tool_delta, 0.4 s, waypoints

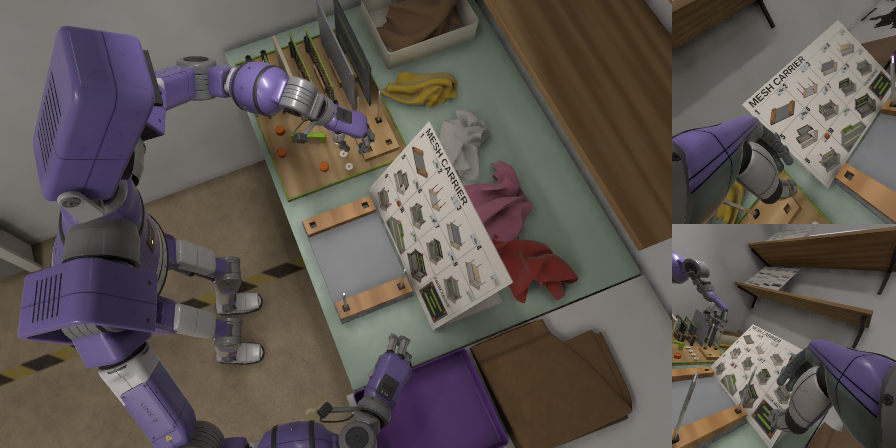R 50 1179 157, 10 84 54, 55 -50 67, 34, tips 15 23 124, 24 71 125, 6 71 125, -10 40 66. L -17 1206 650, 6 100 -3, -100 6 2, 20, tips 15 -29 125, 24 -64 125, 7 -64 125, -10 -40 66. Base. Camera 1414, -5 94 35, 100 5 0

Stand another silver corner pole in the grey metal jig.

R500500500500500500501t500499500i500500500m500500500r500500500 L340489495494496497501t500500500i500500500m500500500r500500500 B500500500
